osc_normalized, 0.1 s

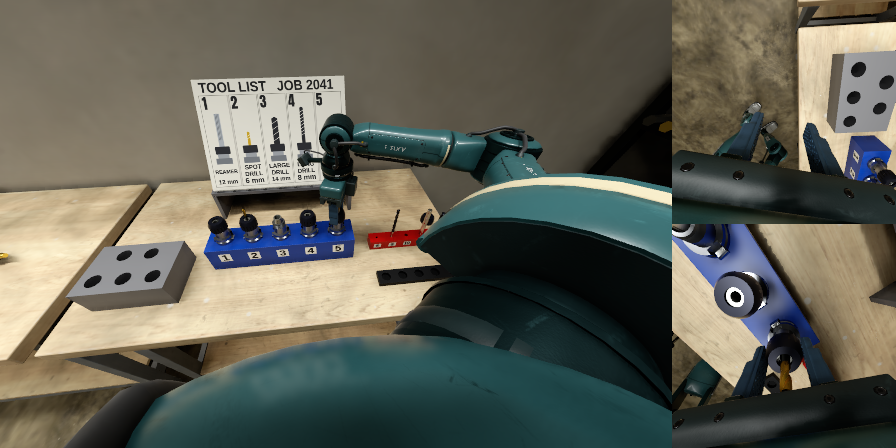R 414 -326 941, 0 0 -100, 57 -82 0, 41. L 493 266 1052, 0 0 -100, 64 -77 0, 50. Base. Head -40 46. Camera 91 -52 1338, 53 -45 -72, -64 -76 0

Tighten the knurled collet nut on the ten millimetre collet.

[0.000, 0.000, 0.000, 0.007, -0.009, -0.303, 0.35, 0.000, 0.000, 0.000, 0.000, 0.000, 0.000, 0.09, 0.000, 0.000, 0.000, 0.000, 0.000]
